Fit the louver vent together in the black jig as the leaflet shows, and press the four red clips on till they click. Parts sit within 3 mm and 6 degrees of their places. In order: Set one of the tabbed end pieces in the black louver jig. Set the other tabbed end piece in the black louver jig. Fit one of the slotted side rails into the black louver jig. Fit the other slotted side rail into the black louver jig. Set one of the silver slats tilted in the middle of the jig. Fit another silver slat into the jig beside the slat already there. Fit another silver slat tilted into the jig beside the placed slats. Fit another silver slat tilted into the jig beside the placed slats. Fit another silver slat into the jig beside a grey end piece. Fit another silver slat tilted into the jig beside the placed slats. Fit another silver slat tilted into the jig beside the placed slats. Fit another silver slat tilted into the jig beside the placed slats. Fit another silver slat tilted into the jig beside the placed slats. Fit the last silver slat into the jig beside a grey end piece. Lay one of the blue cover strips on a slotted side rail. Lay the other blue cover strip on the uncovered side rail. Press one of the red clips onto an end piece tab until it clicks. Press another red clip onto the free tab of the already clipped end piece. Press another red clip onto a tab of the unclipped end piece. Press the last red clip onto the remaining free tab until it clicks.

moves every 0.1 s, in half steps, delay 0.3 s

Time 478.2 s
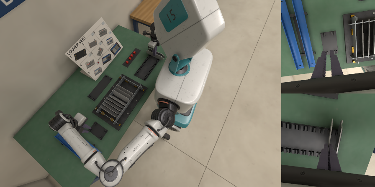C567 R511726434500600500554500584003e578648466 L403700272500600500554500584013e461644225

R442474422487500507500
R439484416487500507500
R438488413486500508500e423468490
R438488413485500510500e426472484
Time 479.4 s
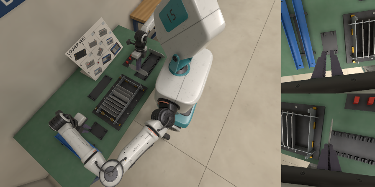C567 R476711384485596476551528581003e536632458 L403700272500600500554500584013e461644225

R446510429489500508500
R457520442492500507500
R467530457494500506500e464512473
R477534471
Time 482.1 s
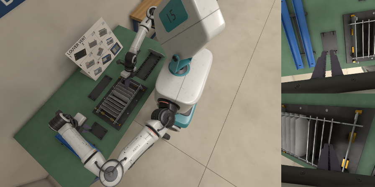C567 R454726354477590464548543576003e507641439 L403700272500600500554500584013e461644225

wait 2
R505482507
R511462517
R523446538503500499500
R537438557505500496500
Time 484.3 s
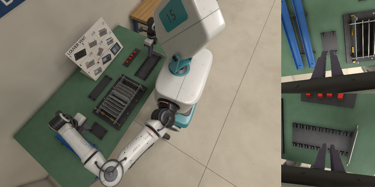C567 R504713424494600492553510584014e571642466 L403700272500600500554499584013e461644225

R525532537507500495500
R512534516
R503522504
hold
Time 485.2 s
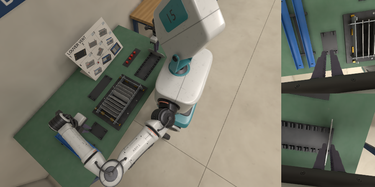C567 R515721440500600500553500585014e586652464 L403700272500600500554500584013e461644225

R502534501
R500532500
R500520500
hold
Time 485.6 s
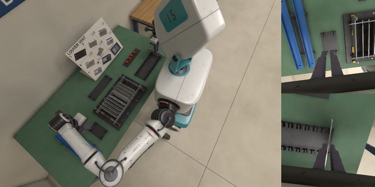C567 R515725440500600500553500585014e586652464 L403700272500600500554500584013e461644225

hold
R500500500502502501487
hold
R500500500500500500500
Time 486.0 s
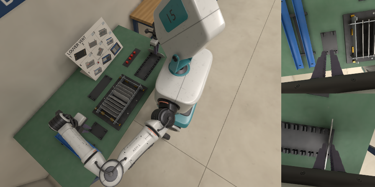C567 R515728440500600500553500585014e586653464 L403700272500600500554500584013e461644225

hold
hold
hold
hold
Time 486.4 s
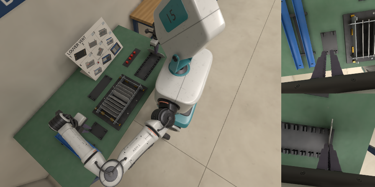C567 R515728440500600500554500584003e586653464 L403700272500600500554500584013e461644225

hold
R501482498
R497462494
R481452473496500503500
R464450450491500504500e462464506
R447460430488500505500
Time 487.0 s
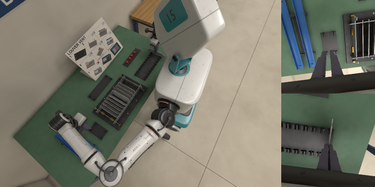C567 R515726440500600500554500584003e586653464 L403700272500600500554500584013e461644225

R441470417486500508500
R439478412486500508500
R437480411485500510500
R435482411485498510500e425464491
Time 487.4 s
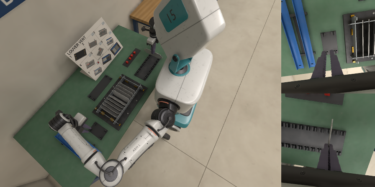C567 R506716428497600494554507584003e578646465 L403700272500600500554500584013e461644225

R435482411485498510500
R435480411485500510500
R437480411485500510500
R436480412485500510500
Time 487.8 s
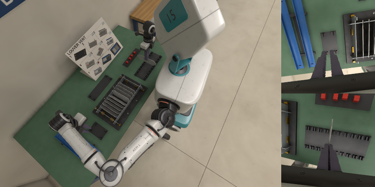C567 R492712408490598484552518583003e560638465 L403700272500600500554500584013e461644225

R435482411485500510500e429484472
R436486410485500510500e429486468
R436492412486500508500e430496466
R444508423487500507500e436506467
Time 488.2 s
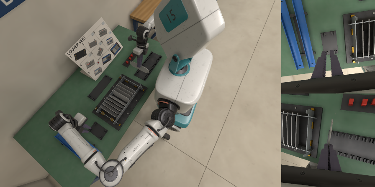C567 R478707389484595475551530581003e543633460 L403700272500600500554500584013e461644225

R454522438490500506500
R465534451494500506500
R473542462497500505500
R481542473
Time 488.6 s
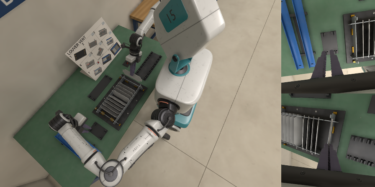C567 R466708370480592466549539578003e527631452 L403700272500600500554500584013e461644225

R486534483
R493520492
R499506497
hold
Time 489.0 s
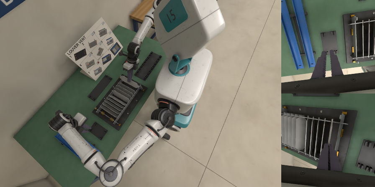C567 R460716363478591464548542577003e517635447 L403700272500600500554500584013e461644225

hold
hold
hold
R498502499
R496506498
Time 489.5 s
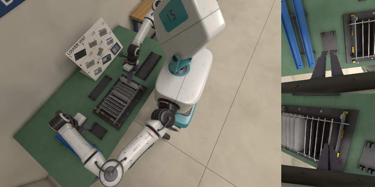C567 R460718362478591464548542577003e516636446 L403700272500600500554500584013e461644225

R496514495
R495518493
R493524492499500502500
R494526490
R496522491
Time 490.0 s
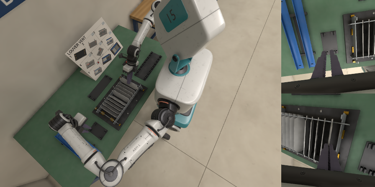C567 R459720361478591464548542577003e515637445 L403700272500600500554500584013e461644225

R497516494
R497508496
hold
hold
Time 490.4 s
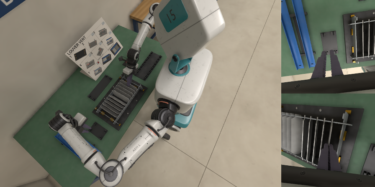C567 R458725359477590464548543577003e512640444 L403700272500600500554500584013e461644225

R500502500500500500511
hold
hold
hold
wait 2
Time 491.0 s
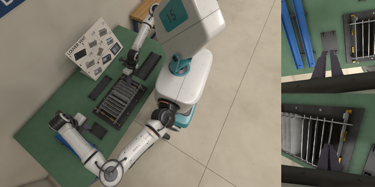C567 R458726359477590464548543577013e512640443 L403700272500600500554500584013e461644225

R503482506 L489508491500500500505
R507464516 L475516484
R516442529501502498500e536466522 L455528473e488494514
R524428543502506496500e552460531 L438538463
R526428560502512496500e563464535 L432542458499500502500
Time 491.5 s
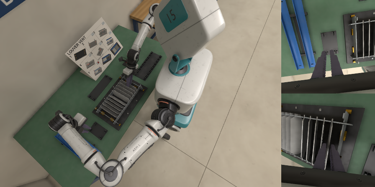C567 R458725360477590464548543577014e512640444 L402701271500600500554500584013e461644225

R528440573502518492500 L433544456
R529460584504524489500 L434544459
R528476591505530487500 L436546462
R528488593505532487500 L450548470
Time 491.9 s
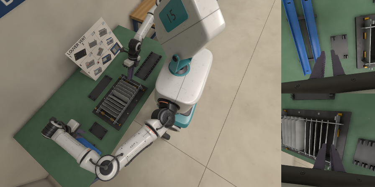C567 R463710369476591466552541575014e523632450 L390709264501600500554499584018e456643230

R527496595507532488500 L464546478
R527498592507532488500 L480538487
R525496591508532486500e550496514 L491532495
R527496592508534486500e547496510 L498520499
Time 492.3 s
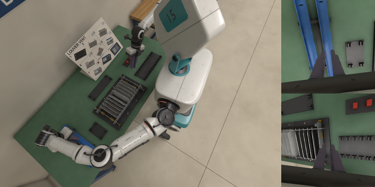C567 R469704389478594473570535562014e538630457 L377719256501600500554499584018e449647239

R527496592507534488500e544504511 L500506500499500502500
R527496592505532487500e541506509
R528496591508532486500
R528496591508532486500
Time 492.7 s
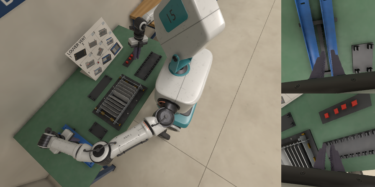C567 R475703409481597483586525544014e551631461 L374726254500600500554500584018e448650241

R528494591507532488500
R528496591507534488500 L500500500
R528496591507534488500
R526494590507532488500
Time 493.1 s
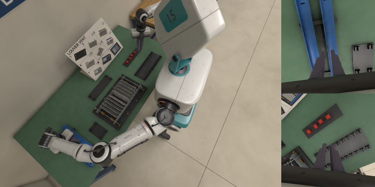C567 R481702429487599491596514522014e559633463 L374726254500600500554500584018e448650241

R526496585507530488500e510494499
R521496566506524489500e505492498
R513496542506516494500
R507500520
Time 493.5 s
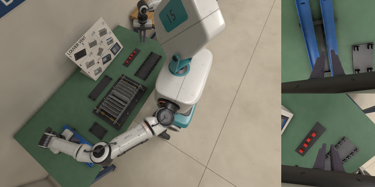C567 R487701449495600497600505497014e565635464 L374726254500600500554500584018e448650241

R503500506501502498500
R500500500501500498500
R498500499
L500502500
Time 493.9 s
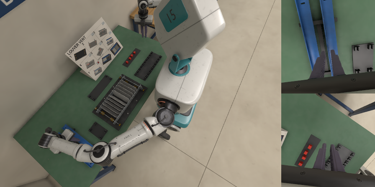C567 R491700460500600500599500484014e566634464 L374726254500600500554500584018e448649241

L499512502
L499524502
L497528501
L500528500
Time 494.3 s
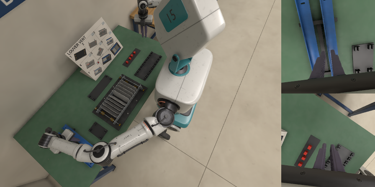C567 R491700460500600500599500484014e566634464 L374726254500600500554501584018e448649241

L500518500
hold
hold
L502500501501500498482
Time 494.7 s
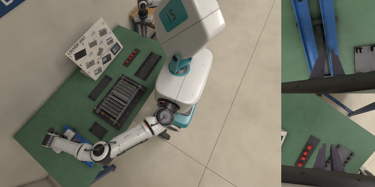C567 R491700460500600500599500484014e566634464 L374732254500600500554501584018e447652242

L500500500
hold
hold
hold
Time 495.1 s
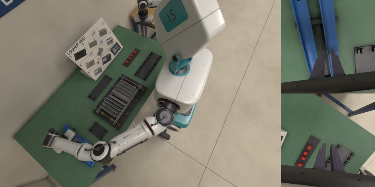C567 R491700460500600500599500484014e566634464 L374732254500600500553500585018e447652242

hold
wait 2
L502480501
L508460507500496500500
L528446520499486502500
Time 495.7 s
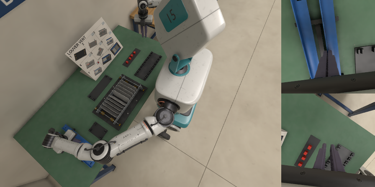C567 R491700460500600500599500484014e566634464 L374732254500600500554500584002e447652242

L550442534500476500500
L564454545501470498500
L570474550501466498500
L572484551501464498500
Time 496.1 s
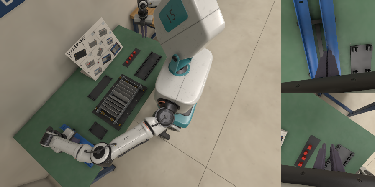C567 R491700460500600500599500484014e566634464 L376725256500600499549501587002e449649238

L573486550501464498500e527494472
L575486551501464498500
L574488552501464498500
L572488551501464498500
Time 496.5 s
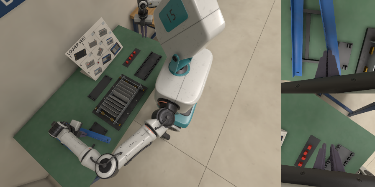C567 R491700460500600500599500484014e566634464 L391718267499600499526501597002e457647229

L572488551501464498500
L574488552501464498500
L574488552501464498500
L572486551501464498500
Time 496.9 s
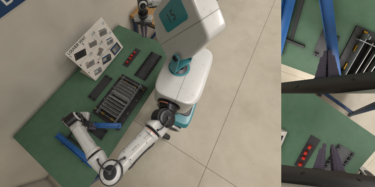C567 R491700460500600500599500484014e566634464 L407715278499600499498501600002e461646225

L572486551502466496500e497482505
L574488552502466496500
L572488551501464498500
L572488551500464500500
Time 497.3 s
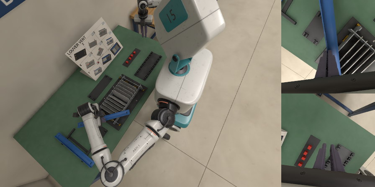C567 R491700460500600500599500484014e566634464 L424712289499600499471501596002e462646224

L572486551501464498500
L572486551501464498500
L572488551501464498500
L570494550503466499500e477464549
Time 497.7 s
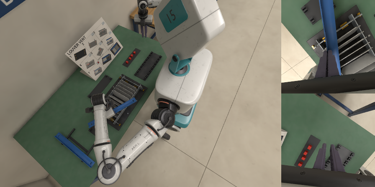C567 R491700460500600500599500484014e566634464 L440710300499600499446500584002e459641228

L567504548503468499500
L557520538501472498500
L540536527501480498500
L521542516501490498500
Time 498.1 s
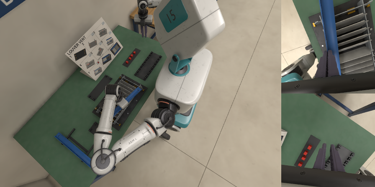C567 R491700460500600500599500484014e566634464 L456708311499600499425500567002e454634237

L506536506
L502520501
L500506500
hold
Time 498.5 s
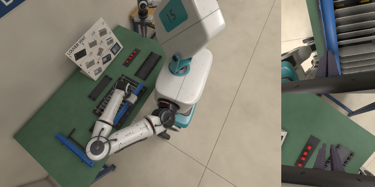C567 R491700460500600500599500484014e566634464 L465714317499600499416500554002e449632246

hold
L497504501500498500500
L497508501
L500512500
L498516499
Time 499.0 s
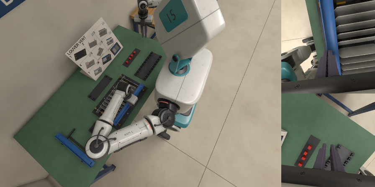C567 R491700460500600500599500484014e566634464 L465717318500600499416500554002e448633247

L498518499
L498518499
L498516499
L498520499497500501500
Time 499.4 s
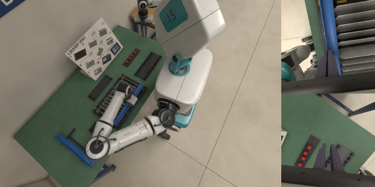C567 R491700460500600500599500484014e566634464 L465720318501600501415500553002e448635246

hold
hold
hold
L498514499
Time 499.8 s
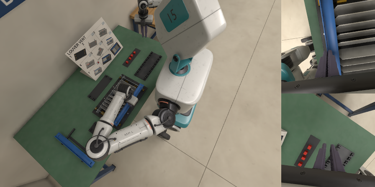C567 R491700460500600500599500484014e566634464 L465721318499600501416499553002e447635246

L498506499
L499496497
L499486497e504486502
L500480500
L499482502
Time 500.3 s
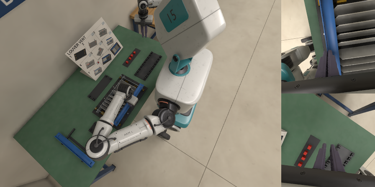C567 R491700460500600500599500484014e566634464 L465720318499600500416499553002e447635247

L499490502
hold
hold
L500498500497500501500
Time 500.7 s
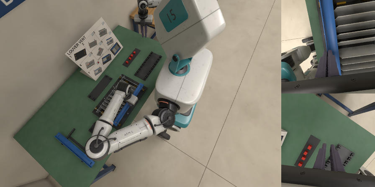C567 R491700460500600500599500484014e566634464 L465717318500600500416500553002e448633247

L503498499495500502500
L503496499494500503500
L502496501494500503500
hold
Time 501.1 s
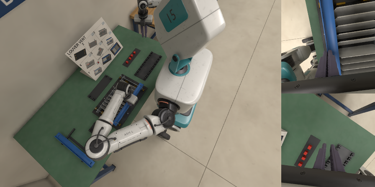C567 R491700460500600500599500484014e566634464 L465717318499600499416500554002e448633247

hold
hold
L500504500
L500508500
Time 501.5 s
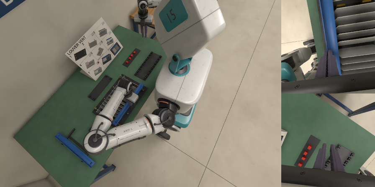C567 R491700460500600500599500484014e566634464 L465716318497600494415501553002e447631251

L500512500
L500516500
L500518500
L502516501
